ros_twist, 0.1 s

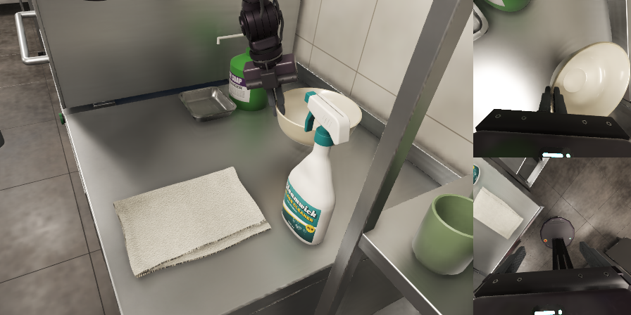R 303 56 360, 0 0 -100, 0 -100 0, 110. L 463 673 105, 31 5 -95, 94 16 31, 5. Camera 566 -62 547, -20 75 -63, 95 30 6

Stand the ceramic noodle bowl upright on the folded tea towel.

right_twist: {linear: {x: 0.000, y: -0.001, z: 0.000}, angular: {x: 0.00, y: 0.00, z: 0.00}}
right_gripper: {position: 0.110}
left_twist: {linear: {x: -0.183, y: -0.060, z: 0.022}, angular: {x: -0.01, y: 0.04, z: -0.69}}
left_gripper: {position: 0.000}
